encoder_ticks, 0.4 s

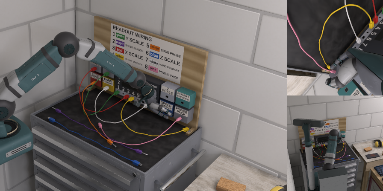R joints 25 43 85 13 -110, 684 -329 102, 36 -79 -50, 46 61 -64, 21, tips 13 11 124, 21 54 125, 5 40 64. Torso joints 732. Base. Camera -689 -1315 1118, 68 56 -48, 66 -75 6
2331,2540,3015,2200,798,21,13,11,124,21,54,125,5,40,64,732,0,0,2048

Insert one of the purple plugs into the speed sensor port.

2340,2486,3072,2227,979,21,13,11,124,21,54,125,5,40,64,732,0,0,2048
